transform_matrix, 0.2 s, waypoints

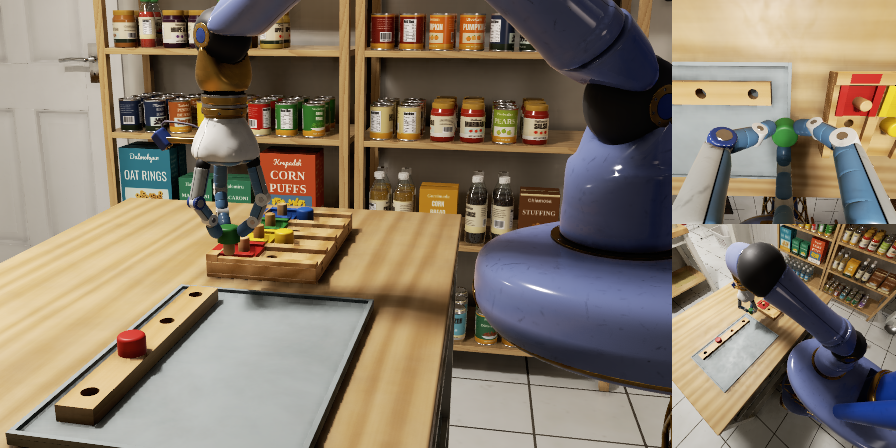R 565 -2 108, 1 2 -100, -50 -87 -2, 25, tips 0 -19 146, 18 11 146, -19 11 146. Base. Camera 227 916 384, 19 -94 -27, -98 -20 0
matrix: 0.865 -0.501 0.010 0.565 -0.501 -0.865 0.019 -0.002 -0.001 -0.021 -1.000 0.108; gripper: 0.025; thumb: 0.000 -0.019 0.146; index: 0.018 0.011 0.146; middle: -0.019 0.011 0.146
base: 0.000 0.000 0.000

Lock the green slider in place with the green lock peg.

matrix: 0.865 -0.501 0.022 0.554 -0.502 -0.865 0.018 -0.147 0.010 -0.026 -1.000 0.108; gripper: 0.011; thumb: 0.000 -0.004 0.139; index: -0.002 0.000 0.136; middle: 0.001 0.000 0.135
